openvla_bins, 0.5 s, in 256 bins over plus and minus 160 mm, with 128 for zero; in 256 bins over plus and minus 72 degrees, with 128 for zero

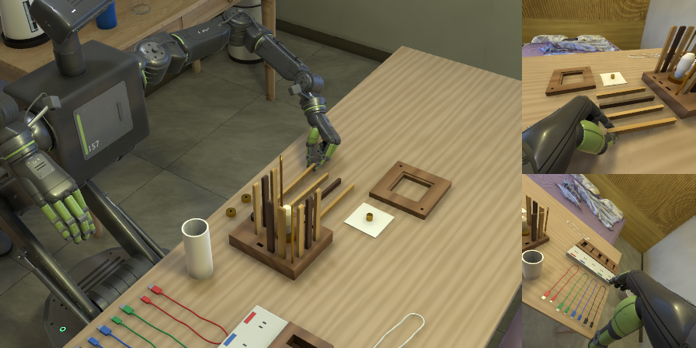R -353 78 1209, 3 77 64, 80 36 -47, 96, tips 15 -12 123, 21 106 124, 4 106 125, -13 107 122, -28 104 102. L 139 -23 1751, -34 93 14, -81 -36 47, 0, tips 16 -38 124, 16 -54 126, 7 -45 63, -10 -43 56, -22 -42 51. Base. Camera 1128, -3 -77 -64

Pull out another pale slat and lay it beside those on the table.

128 128 128 128 128 128 255 128 128 128 128 128 128 128 128 128 128 128 128 128 128 128 129 133 132 128 128 128 1 128 128 128 128 128 128 128 128 128 128 128 128 128 128 128 128 128 128
